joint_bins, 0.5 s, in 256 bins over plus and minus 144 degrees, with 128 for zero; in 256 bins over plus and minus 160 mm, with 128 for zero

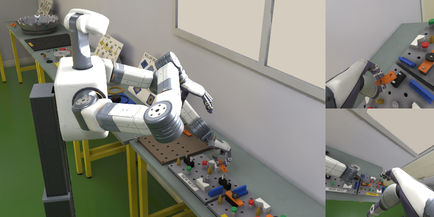R joints 108 50 -81 128 -103 93 -103, 461 -150 454, 0 0 -100, 100 0 0, 96, tips 15 -12 123, 21 106 124, 4 106 125, -13 107 122, -28 104 102. L joints 73 7 -103 72 37 -65 89, 629 -34 104, 2 0 -100, -100 -7 -2, 16, tips 15 -31 124, 24 -62 125, 6 -62 125, -10 -43 56, -22 -42 51. Torso joints 888. Base. Camera 133 -1459 1126, 14 88 -44, 99 -16 -1

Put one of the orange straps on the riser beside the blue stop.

128 128 128 128 128 128 128 255 128 128 128 128 128 128 128 128 128 128 128 128 128 128 128 123 122 132 118 125 123 132 4 128 128 128 128 128 128 128 128 128 128 128 128 128 128 128 128 128 128 128
